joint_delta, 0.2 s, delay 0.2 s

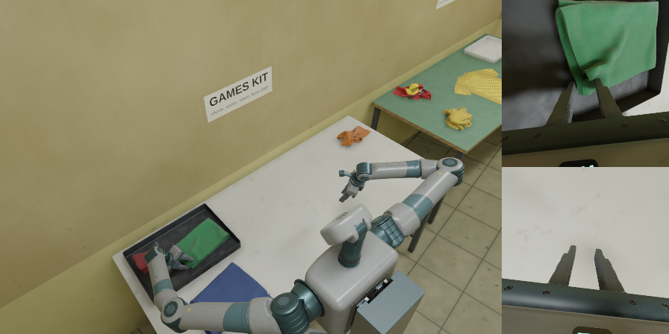R joints 35 95 -48 132 69 -62 15, 448 -482 170, 35 1 -94, 48 -86 17, 38. L joints 62 41 -69 59 103 -70 13, 721 304 31, 6 -53 -85, 8 -84 53, 38. Torso joints 754. Base. Camera -297 600 1625, 59 -41 -70, -62 -78 -6

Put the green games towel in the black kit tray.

L499501500507499502505500 B500500500
